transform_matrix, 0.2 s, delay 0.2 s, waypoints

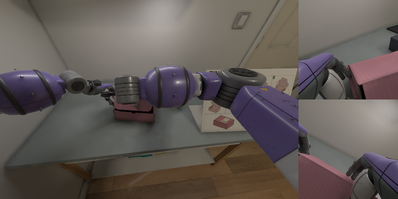R 563 -19 915, 24 -6 -97, 92 -32 25, 63, tips 15 6 124, 21 84 126, 4 84 125, -12 85 122. L 627 110 867, -9 -37 -93, -98 19 2, 53, tips 16 -15 123, 21 -81 125, 4 -85 125, -13 -86 122. Base. Head -9 41. Camera 190 -12 1235, 74 -11 -66, -15 -99 0
right matrix: 0.320 0.916 0.242 0.563 0.947 -0.315 -0.061 -0.019 0.020 0.249 -0.968 0.915; gripper: 0.063; thumb: 0.015 0.006 0.124; index: 0.021 0.084 0.126; middle: 0.004 0.084 0.125; ring: -0.012 0.085 0.122
left matrix: -0.164 -0.982 -0.089 0.627 -0.911 0.186 -0.367 0.110 0.377 0.021 -0.926 0.867; gripper: 0.053; thumb: 0.016 -0.015 0.123; index: 0.021 -0.081 0.125; middle: 0.004 -0.085 0.125; ring: -0.013 -0.086 0.122
base: 0.000 0.000 0.000
head: -0.152 0.720

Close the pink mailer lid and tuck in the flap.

right matrix: 0.322 0.918 0.233 0.576 0.947 -0.317 -0.062 -0.025 0.017 0.240 -0.971 0.899; gripper: 0.048; thumb: 0.016 0.010 0.125; index: 0.021 0.084 0.125; middle: 0.004 0.083 0.125; ring: -0.012 0.084 0.122
left matrix: -0.159 -0.982 -0.102 0.624 -0.915 0.185 -0.359 0.108 0.372 0.036 -0.928 0.854; gripper: 0.061; thumb: 0.015 -0.010 0.124; index: 0.021 -0.083 0.125
